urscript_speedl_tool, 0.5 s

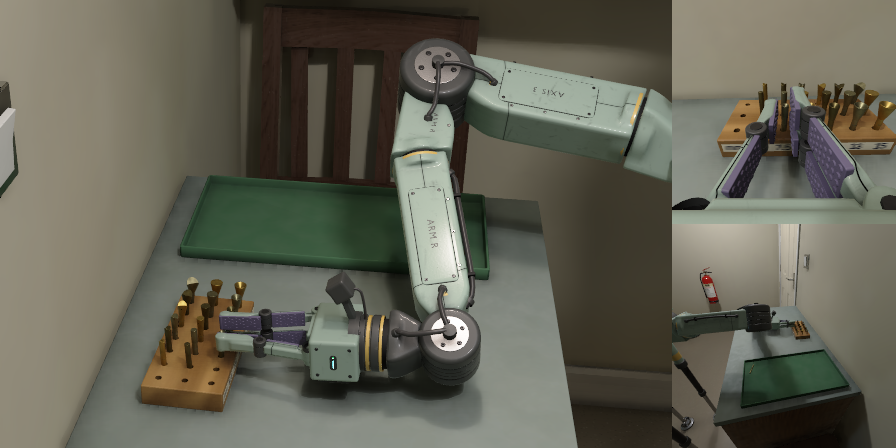R -88 735 1052, -99 7 13, 13 1 99, 11. Base. Camera 790, 2 49 87, 100 -4 0

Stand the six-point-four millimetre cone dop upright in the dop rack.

speedl(in_tool([0.045, -0.003, -0.040, 0.00, 0.00, 0.00]), a=5)
rq_move(231)
set_base([0.000, 0.000, 0.000])
